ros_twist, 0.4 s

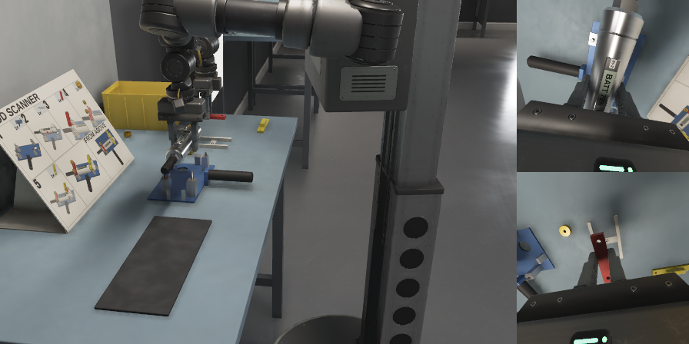R 405 -335 102, 0 0 -100, -20 -98 0, 19. L 449 -42 118, -1 1 -100, 98 -19 -1, 43. Base. Camera 312 1264 647, -3 -91 -42, -100 4 -1

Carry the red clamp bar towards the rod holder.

right_twist: {linear: {x: 0.000, y: 0.000, z: 0.000}, angular: {x: 0.00, y: 0.00, z: 0.00}}
right_gripper: {position: 0.000}
left_twist: {linear: {x: 0.001, y: -0.032, z: -0.061}, angular: {x: -0.01, y: 0.00, z: 0.00}}
left_gripper: {position: 0.034}
cmd_vel: {linear: {x: 0.000, y: 0.000}, angular: {z: 0.000}}
